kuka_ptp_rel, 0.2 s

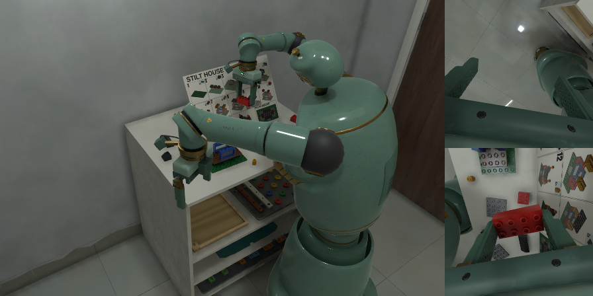R joints 123 36 -81 111 -107 117 -32, 469 -108 199, -6 13 -99, 94 -32 -10, 63. L joints 50 141 -27 120 164 -98 31, 327 467 254, 0 0 -100, 0 -100 0, 110. Torso joints 145. Base. Camera -70 1035 926, 39 -69 -61, -87 -50 2

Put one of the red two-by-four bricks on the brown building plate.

R: PTP_REL {A1 -4.98, A2 -4.67, A3 0.90, A4 2.45, A5 -2.53, A6 -4.51, A7 12.80}
R: GRIP(52.6)
